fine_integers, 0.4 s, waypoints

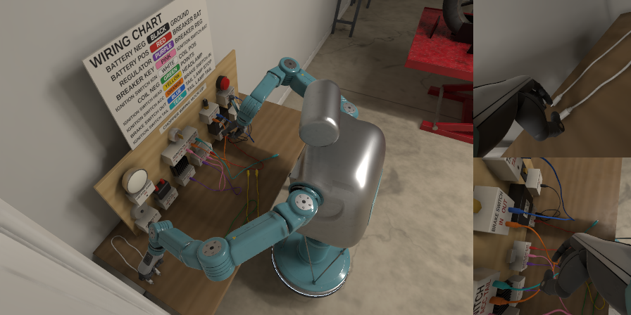R 512 12 1044, 60 56 -57, -16 -62 -77, 11, tips 17 28 107, 17 66 108, 6 44 74. L 514 593 834, -5 0 -100, -14 -99 0, 10, tips 18 -29 106, 18 -65 108, 6 -44 74. Base. Camera 15 678 1927, 35 -52 -78, -87 -49 -6
51213,1218,104430,-21954,5243,-6462,1124,1727,2828,10689,1739,6554,10784,645,4350,7393,51395,59265,83381,31326,-2207,-814,1033,1753,-2893,10635,1754,-6472,10769,626,-4379,7414,0,0,0

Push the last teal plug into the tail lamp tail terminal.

42845,-3224,102945,-23113,10007,-8684,1230,1724,2836,10687,1735,6531,10783,570,4378,7409,51424,59285,83421,31327,-2210,-803,1021,1750,-2865,10642,1800,-6425,10720,624,-4392,7438,5,-3,-1
